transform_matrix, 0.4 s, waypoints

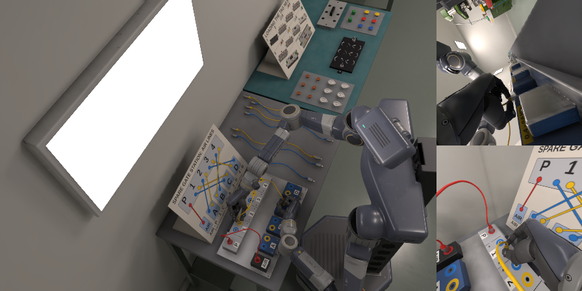R 540 116 78, -18 61 -77, 96 28 1, 0, tips 16 35 125, 16 57 126, 6 44 65, -10 42 58, -22 41 52. L 363 3 74, 59 -77 -24, 79 62 -5, 0, tips 18 -36 106, 19 -55 108, 7 -45 63, -10 -43 57, -22 -41 51. Base. Camera 369 759 1633, 16 -53 -83, -98 -14 -11
right matrix: -0.222 0.959 -0.175 0.540 0.738 0.283 0.613 0.116 0.638 0.007 -0.770 0.078; gripper: 0.000; thumb: 0.016 0.035 0.125; index: 0.016 0.057 0.126; middle: 0.006 0.044 0.065; ring: -0.010 0.042 0.058; little: -0.022 0.041 0.052
left matrix: -0.185 0.785 0.591 0.363 0.163 0.617 -0.770 0.003 -0.969 -0.046 -0.242 0.074; gripper: 0.000; thumb: 0.018 -0.036 0.106; index: 0.019 -0.055 0.108; middle: 0.007 -0.045 0.063; ring: -0.010 -0.043 0.057; little: -0.022 -0.041 0.051
base: 0.000 0.000 0.000

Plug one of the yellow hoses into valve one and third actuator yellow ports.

right matrix: -0.222 0.959 -0.175 0.540 0.737 0.283 0.613 0.116 0.638 0.007 -0.770 0.078; gripper: 0.007; thumb: 0.015 0.030 0.124; index: 0.015 0.063 0.126
left matrix: -0.185 0.785 0.591 0.363 0.163 0.617 -0.769 0.003 -0.969 -0.046 -0.243 0.074; gripper: 0.010; thumb: 0.018 -0.029 0.107; index: 0.018 -0.064 0.108; middle: 0.007 -0.043 0.072; ring: -0.010 -0.041 0.066; little: -0.021 -0.039 0.059
